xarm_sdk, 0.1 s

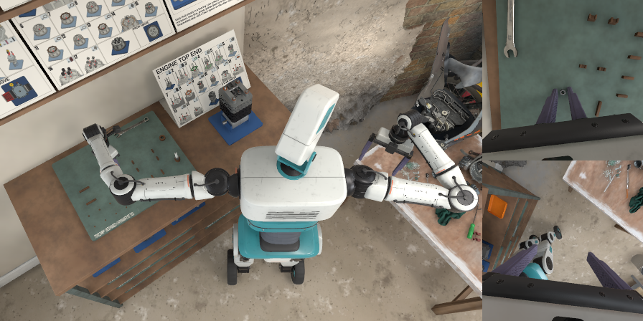R 196 -388 179, -18 10 -98, -50 -87 0, 128. L 280 714 26, 0 0 -100, -63 -78 0, 25. Base. Camera -430 190 1465, 45 -2 -89, -1 -100 2
right.set_servo_cartesian([195.7, -388.0, 179.3, 180.0, 11.8, -29.9])
right.set_gripper_position(850)
left.set_servo_cartesian([280.4, 713.8, 25.7, 180.0, -0.1, -38.9])
left.set_gripper_position(163)
base.move(0.0, 0.0, 0.0)

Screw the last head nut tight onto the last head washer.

right.set_servo_cartesian([195.8, -387.9, 179.1, 180.0, 11.8, -29.9])
left.set_servo_cartesian([280.6, 713.6, 25.4, 180.0, -0.1, -39.0])
left.set_gripper_position(0)
